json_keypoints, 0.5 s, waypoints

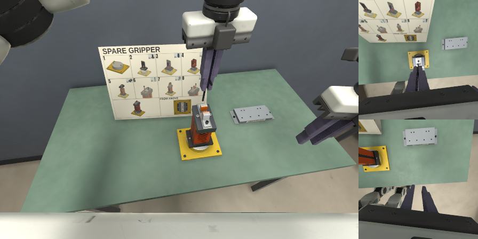R 335 -349 1003, 0 0 -100, -6 -100 0, 24. L 454 -72 1088, 0 0 -100, 20 -98 0, 4. Base. Head 0 54. Camera 143 0 1360, 58 0 -81, 0 -100 0
{"right": {"points": [334.2, -348.7, 1123.0, 336.1, -326.5, 1003.0, 333.4, -370.9, 1003.0]}, "left": {"points": [453.2, -72.5, 1207.5, 456.2, -84.3, 1087.5, 451.3, -60.5, 1087.5]}, "base": [0.0, 0.0, 0.000], "head": [0.001, 0.949]}

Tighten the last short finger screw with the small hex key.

{"right": {"points": [335.1, -347.5, 1123.0, 335.9, -325.5, 1003.0, 333.6, -369.9, 1003.1]}, "left": {"points": [433.4, -74.2, 1211.5, 443.5, -77.4, 1091.6, 424.0, -71.4, 1091.5]}, "head": [0.002, 0.947]}
